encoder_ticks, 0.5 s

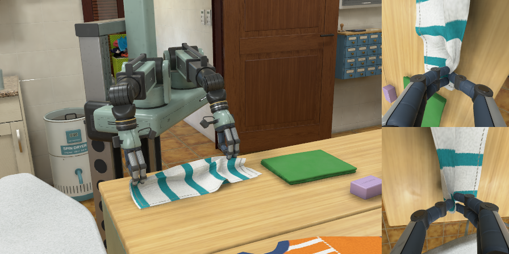R joints 70 91 13 6 -83 -32, 233 -599 901, 14 -9 -99, 77 -62 17, 0, tips 0 7 141, 12 24 146, -12 24 146. L joints -55 89 117 -7 -63 18, 441 -341 901, 34 -29 -89, -70 56 -45, 0, tips 0 14 144, 12 0 145, -12 1 145. Torso joints 624. Camera 853 -1560 1404, -39 87 -30, 92 40 -4
2843,3085,13,2117,1100,1689,0,0,7,141,12,24,146,-12,24,146,1423,3055,117,1965,1333,2255,0,0,14,144,12,0,145,-12,1,145,624

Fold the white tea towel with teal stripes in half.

2843,3069,14,2082,1068,1690,0,0,19,132,12,9,141,-12,9,141,1419,3047,113,1982,1292,2248,0,0,-5,134,12,15,137,-12,14,137,624
